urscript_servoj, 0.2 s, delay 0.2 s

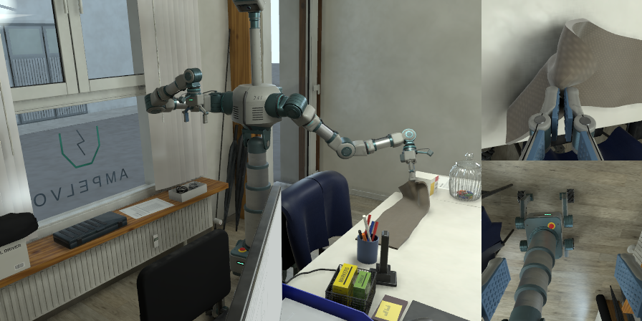R joints 94 36 -61 119 -72 115 -93, 360 -130 1174, 0 0 -100, 0 -100 0, 96. L joints 152 146 -56 62 43 -102 -15, -155 778 859, 49 23 -84, 86 -3 50, 4. Torso joints 391. Base. Camera 1949 1033 1539, -83 -48 -27, -49 87 -4
servoj([1.6458, 0.6300, -1.0639, 2.0709, -1.2549, 2.0119, -1.6189]) # right
rq_move(0) # right
servoj([2.6468, 2.5554, -0.9839, 1.0859, 0.7484, -1.7890, -0.2631]) # left
rq_move(244) # left
set_torso([0.391])
set_base([0.000, 0.000, 0.0000])

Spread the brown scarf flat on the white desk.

servoj([1.6462, 0.6294, -1.0643, 2.0689, -1.2554, 2.0129, -1.6202]) # right
servoj([2.5553, 2.5022, -0.9883, 0.7165, 0.7359, -1.5726, -0.5254]) # left
rq_move(236) # left
set_base([0.000, 0.000, 0.0002])
